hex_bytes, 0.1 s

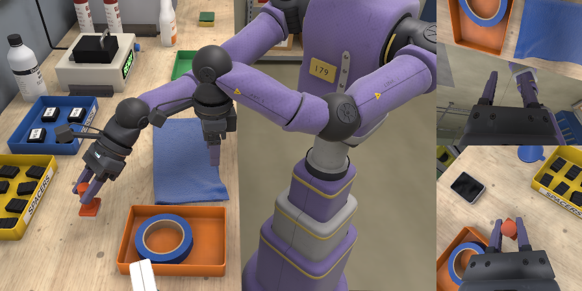R -256 521 472, -55 68 -48, -66 0 75, 23. L -9 458 522, 0 100 -1, -14 1 99, 40. Camera 631, 0 65 76, 100 0 0

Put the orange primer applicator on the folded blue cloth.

7C38107BD8207FD7E3FFF800800800800800800697
